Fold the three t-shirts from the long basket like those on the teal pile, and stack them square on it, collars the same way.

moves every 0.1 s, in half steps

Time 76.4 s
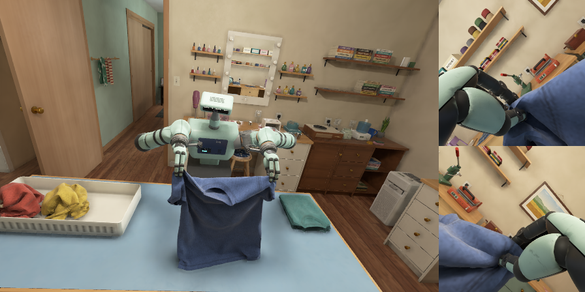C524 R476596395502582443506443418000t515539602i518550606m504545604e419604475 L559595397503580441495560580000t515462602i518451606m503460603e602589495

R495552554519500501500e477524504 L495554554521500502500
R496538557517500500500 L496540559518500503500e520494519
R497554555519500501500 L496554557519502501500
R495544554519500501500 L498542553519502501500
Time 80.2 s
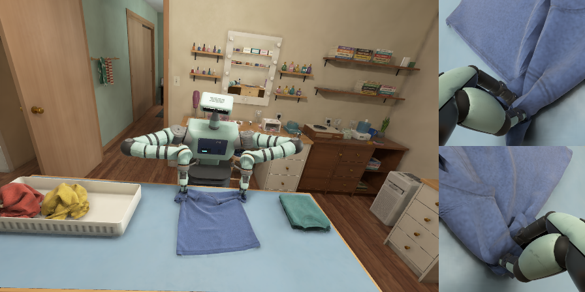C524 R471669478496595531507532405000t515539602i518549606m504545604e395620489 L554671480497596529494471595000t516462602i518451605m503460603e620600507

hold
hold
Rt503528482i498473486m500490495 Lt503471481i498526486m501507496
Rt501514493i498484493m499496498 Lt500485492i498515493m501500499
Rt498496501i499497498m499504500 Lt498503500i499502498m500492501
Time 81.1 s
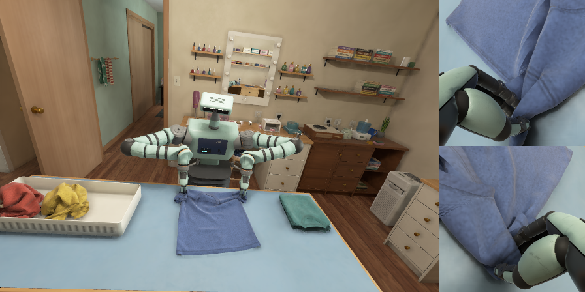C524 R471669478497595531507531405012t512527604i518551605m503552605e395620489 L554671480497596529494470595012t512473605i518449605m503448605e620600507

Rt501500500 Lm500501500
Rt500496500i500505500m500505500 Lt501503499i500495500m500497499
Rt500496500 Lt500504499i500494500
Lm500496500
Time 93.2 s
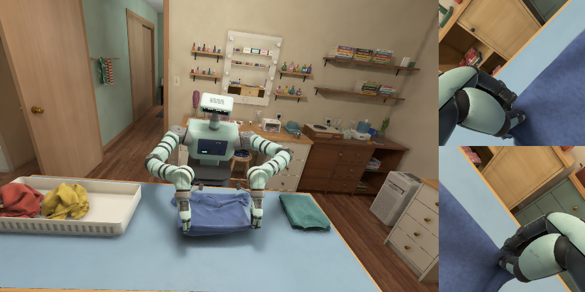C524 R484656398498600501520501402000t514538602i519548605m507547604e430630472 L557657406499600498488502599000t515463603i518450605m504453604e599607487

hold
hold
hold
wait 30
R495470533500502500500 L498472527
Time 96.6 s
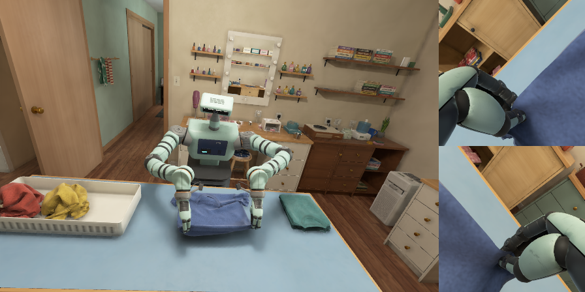C524 R484656398498600500520501402000t514538602i519548605m507547604e430630472 L557657406499600498488502599000t515463603i518450605m504453604e599607487

R493444560500504500500 L494446552500502500500
R491434570500504500500 L493432560
R491436570500504500500 L493434560500502500500e519458523
R492438568503506499500e472466506 L494436558
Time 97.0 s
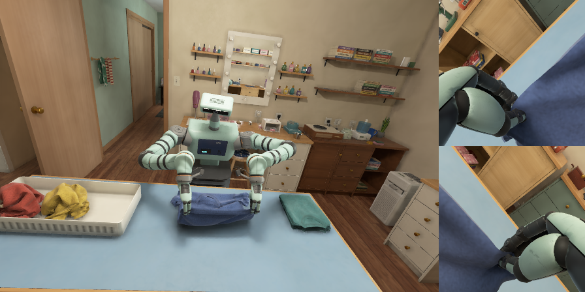C524 R482643411498600499517500401000t514538602i519548605m507547605e422626473 L555644418499600497490503599000t515462603i518450605m504453604e605598493

R493436566 L495436556503502499500
R495430567502504501500 L494430558
R496436569502506501500 L495436561502502501500
R494434569 L496436557
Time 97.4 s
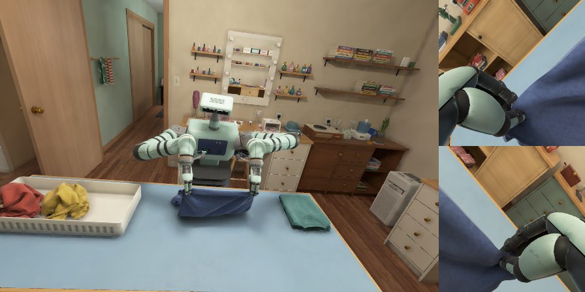C524 R481630426498600500513500401000t514538602i519548605m507547605e415615475 L554630430499600498491502600000t515462603i518450605m504453604e609589500

R492436568502504501500 L495436556502502501500
R492436568502506501500 L495434556
R492434568 L495434556501502498500
R493432566503504499500 L495434556501502498500
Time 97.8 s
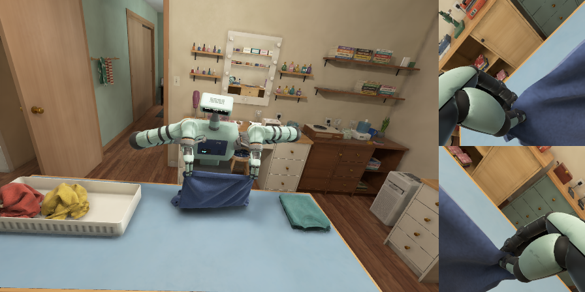C524 R479617440498600500510500400000t514538602i519548605m507547605e410602479 L553617442499600497493502600000t515462603i518450605m504453604e611582506

R493432564502504501500 L496434559
R494430558498502499500 L495432554500502500500
R494430552496502499500e495452522 L495430550496502500500
R493430549496500500500 L493428549494500500500
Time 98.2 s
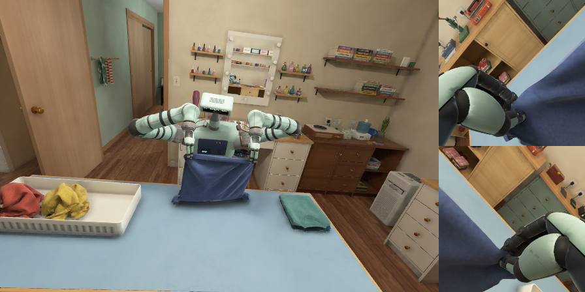C524 R478602453499600498507498400000t514538602i519548605m507547605e408588485 L552603454499600496494504600000t515462603i518450605m504453604e612575513

R494430547496500500500 L493430549496500499500
R494430547496500500500 L496432548496500500500
R496428548494500500500 L496430548494500500500
R494428547494500500500e504460527 L496430548494500500500
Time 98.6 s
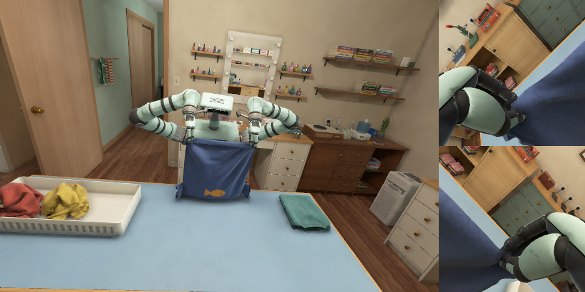C524 R477587463499600494507494400000t514538602i519548605m507547605e408577492 L551588464499600491494509599000t515462603i518450605m504453604e611568519

R494430547496500500500 L496430548496500500500
R494432547496500500500 L494432547496500499500
R496430548494500500500e501452541 L494430547494500498500
R493430549494500500500 L494432547494498500500e487476512
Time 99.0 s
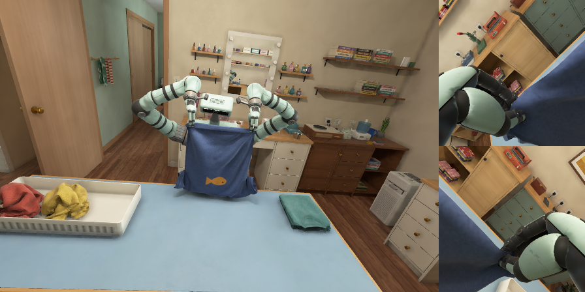C524 R476572472499599490508490401000t514538602i519548605m507548605e408566501 L550573474500599487494513599000t515462603i518450605m504453604e608562525

R493430549494500500500 L494432547494500500500
R497434546490500498500 L495434545490500498500
R497434546486500498500 L494432547486500498500
R493432549483500500500 L493430549486500498500e481480514
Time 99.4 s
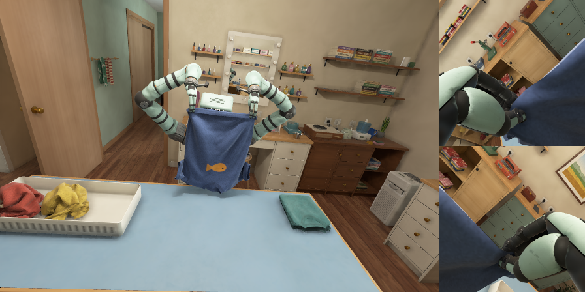C524 R475558482500598482508482402000t514538602i519548605m507548605e409558510 L549558484500598479494521598000t515462603i518450605m504453604e605557531

R494436547486500498500 L495434545486500498500
R497460529492500499500 L496460526
R500486511 L498486510
hold
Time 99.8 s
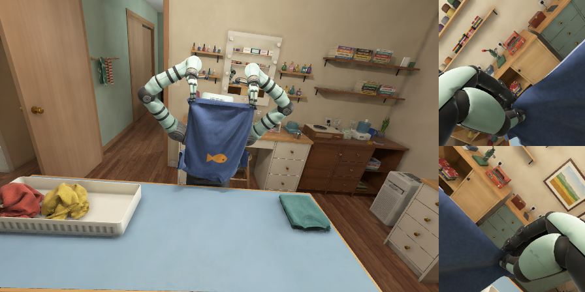C524 R474549489500597475507475403000t514538602i519548605m507548605e410554515 L548549490501596473494527596000t515462603i518450605m504453604e603554533

hold
hold
hold
L500496506
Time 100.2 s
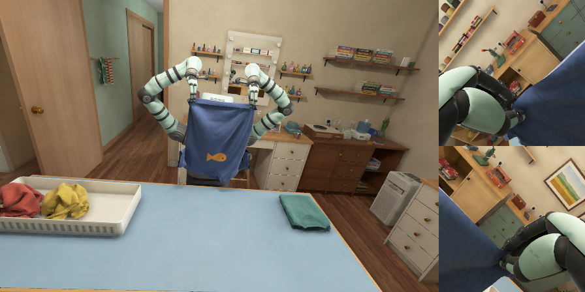C524 R474549488500597475507475403000t514538602i519548605m507548605e410554515 L548549489501596473494527596000t515462603i518450605m504453604e602554533

R499496504 L500496504
hold
hold
R500496504
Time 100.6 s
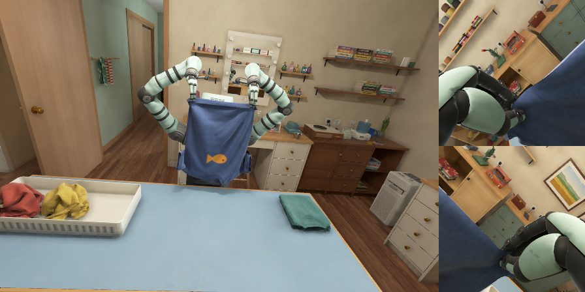C524 R474549488500597475507475403000t514538602i519548605m507548605e410554515 L548549489501596473494527596000t515462603i518450605m504453604e603554533

hold
hold
hold
hold
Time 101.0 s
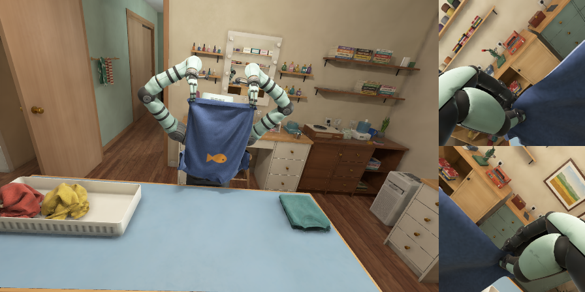C524 R474549489500597475507475403000t514538602i519548605m507548605e410554516 L548549489501596473494527596000t515462603i518450605m504453604e603554533

hold
hold
hold
hold
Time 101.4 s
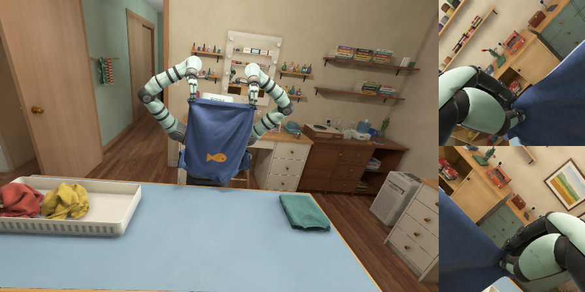C524 R474549488500597475507475403000t514538602i519548605m507548605e410554516 L548549489501596473494527596000t515462603i518450605m504453604e603554533

hold
hold
hold
hold
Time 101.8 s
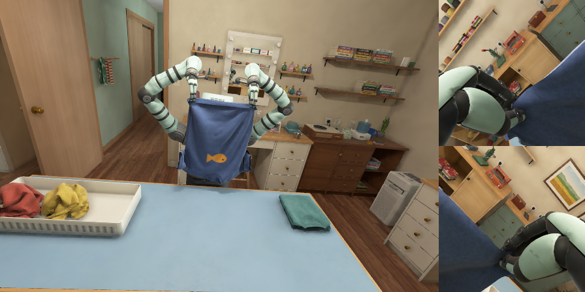C524 R474549488500597475507475403000t514538602i519548605m507548605e410554516 L548549489501596473494527596000t515462603i518450605m504453604e603554533

hold
hold
hold
hold
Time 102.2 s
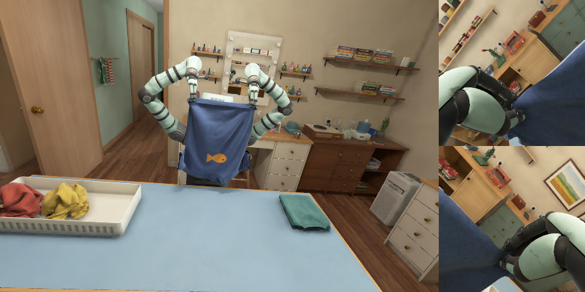C524 R474549489500597475507475403000t514538602i519548605m507548605e410554516 L548549489501596473494527596000t515462603i518450605m504453604e603554533

hold
hold
hold
hold
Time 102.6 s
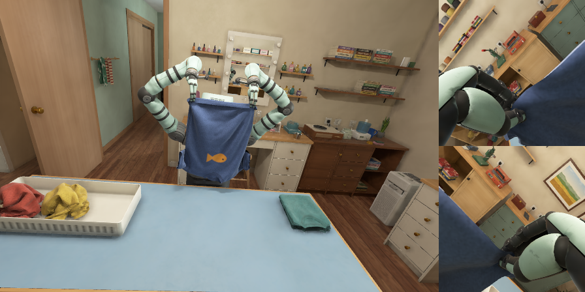C524 R474549488500597475507475403000t514538602i519548605m507548605e410554516 L548549489501596473494527596000t515462603i518450605m504453604e603554533

hold
hold
hold
hold
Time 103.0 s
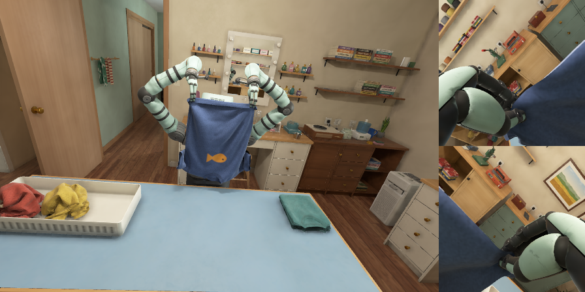C524 R474549488500597475507475403000t514538602i519548605m507548605e410554516 L548549489501596473494527596000t515462603i518450605m504453604e603554533

hold
hold
hold
hold
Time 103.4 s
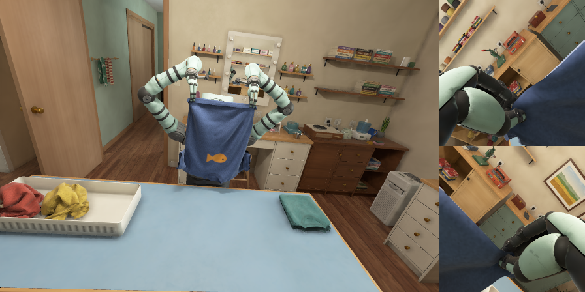C524 R474549488500597475507475403000t514538602i519548605m507548605e410554516 L548549489501596473494527596000t515462603i518450605m504453604e603554533

hold
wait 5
R500526500502500501500 L499524502502500501500
R501554498504500500500 L501554498504500500500
R500560496506500500500e482526475 L501562496506500500500e522526483
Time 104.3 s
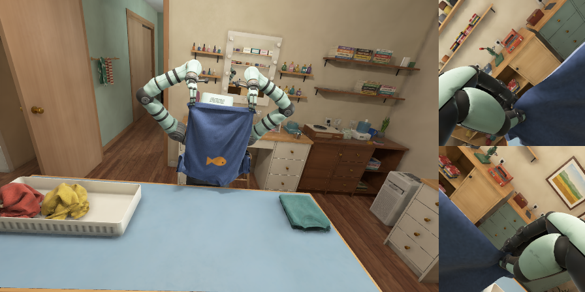C524 R474555488500597477507477403000t514538602i519548605m507548605e408556514 L548555489501597475494525597000t515462603i518450605m504453604e605556532

R499558491506500500500 L501560492506500500500
R501554477504500500500 L503556475
R503548460 L503548460502500501500
R504546452502500501500 L504546452502500501500
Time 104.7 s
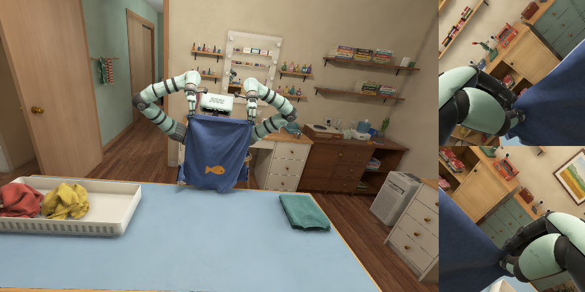C524 R474568482500598480507480402000t514538602i519548605m507548605e405563508 L549568483501597477494523597000t515462603i518450605m504453604e609562527

R505548450502500501500 L503546450
R503548450 L502546451
R502546451e499544459 L503546454500500500500
R503546454500500500500 L504546452
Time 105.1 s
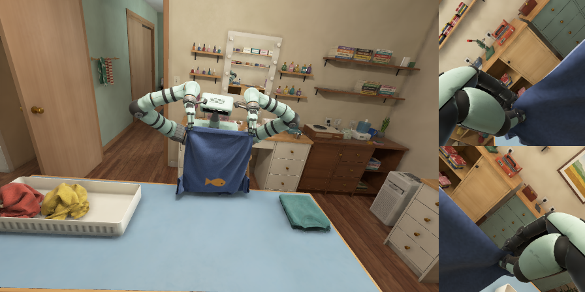C524 R475580470500598481507481402000t514538602i519548605m507548605e404571500 L550580472501598479494521597000t515462603i518450605m504453604e611568521

R504546452 L505546450500500500500
R502546451 L503546450
R502548451500500500500 L502546451500500500500
R504548452 L502546451
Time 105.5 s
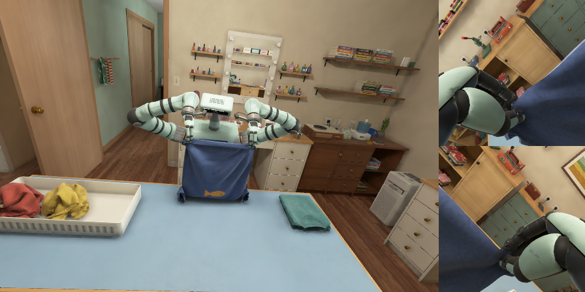C524 R476591459499598482507482402000t514538602i519548605m507548605e404580493 L550591460501598479494521598000t515462603i518450605m504453604e612574514

R504548452500500500500e505550465 L504548452500500500500
R502546451 L504548452
R502546451500500500500 L502548451
R504546452 L502548451500500500500
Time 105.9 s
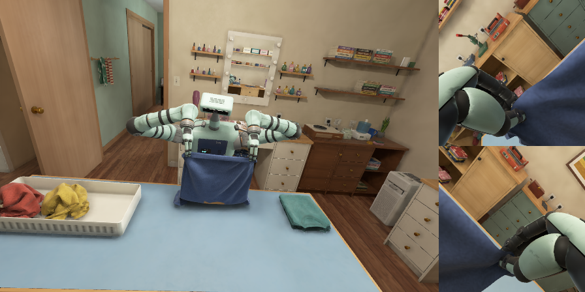C524 R477602447499598482508483402000t514538602i519548605m507548605e405590487 L551602448501598480494520598000t515462603i518450605m504453604e612581508

R504546452501500498500 L504546452
R504548452 L504548452499500502500
R502548451 L505548450
R504548452 L505546450500500500500
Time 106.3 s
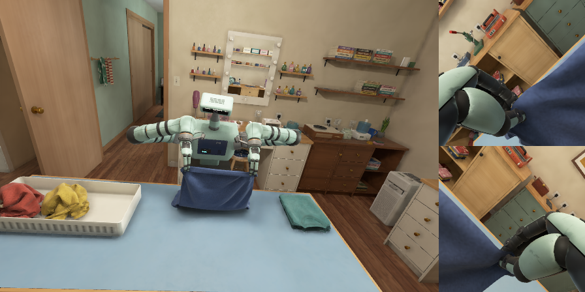C524 R477614436500599483507483402000t514538602i519548605m507548605e407600482 L552614436500598481494519598000t515462603i518450605m504453604e611588503

R504548452 L504546452
R504546452e516552481 L503546454
R503546454 L503546456496500500500
R503546454496500500500 L503546454
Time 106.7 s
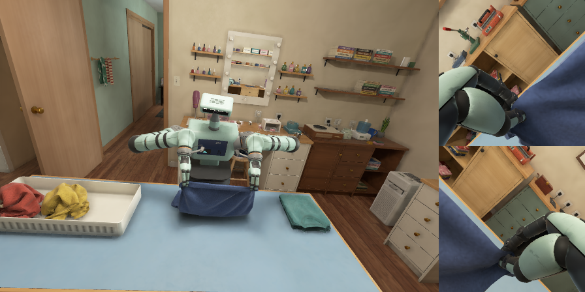C524 R478625424500599484507484402000t514538602i519548605m507548605e410610478 L553625425501598481494519598000t515462603i518450605m504453604e609596497

R503542454 L503544454496500500500
R503544454496500499500 L503544454496500500500
R503546454494500498500 L503544454496500500500
R504546452 L503546454496500500500
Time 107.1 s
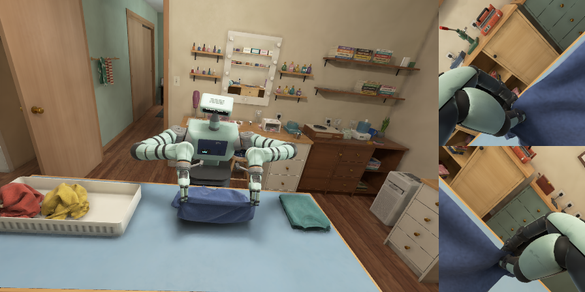C524 R479636413500598481507481402000t514538602i519548605m507548605e413618476 L554636414501598479494521597000t515462603i518450605m504453604e606604493

R504544452496500500500 L503546454496500500500
R503544454496500500500 L503546454496500500500
R503544454494500500500 L503546456496500500500
R502546453 L503544456496500500500
